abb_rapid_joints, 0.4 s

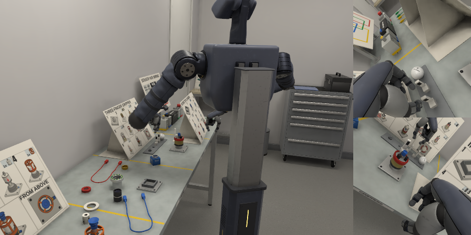R joints 65 44 -103 112 -137 36 -152, 432 -66 125, 1 0 -100, 53 85 0, 16, tips 15 25 124, 15 69 126, 7 43 74, -10 40 66, -21 39 60. L joints 17 35 -22 92 46 -59 -13, 550 256 102, 0 0 -100, -86 50 0, 12, tips 15 -28 125, 15 -65 126, 7 -43 74, -10 -40 66, -21 -39 59. Torso joints 890. Base. Camera -1066 547 632, 93 -24 -26, -24 -97 2
T_ROB_R: MoveAbsJ [65.4,43.7,-102.6,111.9,-137.2,36.0,-151.5], vmax, fine, tool0;
T_ROB_R: g_MoveTo 16.1;
T_ROB_R: Set_thumb [14.8,24.9,124.3];
T_ROB_R: Set_index [15.3,68.6,125.7];
T_ROB_R: Set_middle [6.6,43.5,74.0];
T_ROB_R: Set_ring [-9.8,40.3,66.1];
T_ROB_R: Set_little [-21.5,39.2,59.7];
T_ROB_L: MoveAbsJ [17.2,35.0,-21.6,91.6,46.4,-59.4,-13.4], vmax, fine, tool0;
T_ROB_L: g_MoveTo 11.8;
T_ROB_L: Set_thumb [15.1,-27.7,124.7];
T_ROB_L: Set_index [14.9,-65.5,125.6];
T_ROB_L: Set_middle [6.5,-43.4,73.9];
T_ROB_L: Set_ring [-9.9,-40.5,66.1];
T_ROB_L: Set_little [-21.4,-38.9,59.3];
Set_torso [890.2];
Set_base [0.0,0.0,0.0];

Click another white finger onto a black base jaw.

T_ROB_R: MoveAbsJ [65.4,43.6,-102.6,111.9,-137.2,36.1,-151.5], vmax, fine, tool0;
T_ROB_R: Set_thumb [15.0,25.5,124.6];
T_ROB_R: Set_index [15.1,68.0,125.2];
T_ROB_R: Set_middle [6.6,43.6,74.2];
T_ROB_R: Set_ring [-9.8,40.1,66.0];
T_ROB_R: Set_little [-21.0,39.2,59.1];
T_ROB_L: MoveAbsJ [16.6,34.3,-22.2,88.7,46.9,-56.5,-15.9], vmax, fine, tool0;
T_ROB_L: g_MoveTo 13.3;
T_ROB_L: Set_thumb [15.1,-26.7,124.7];
T_ROB_L: Set_index [14.9,-66.5,125.6];
T_ROB_L: Set_middle [6.4,-43.0,73.3];
T_ROB_L: Set_little [-20.6,-39.0,58.9];
Set_base [0.0,0.1,0.0];
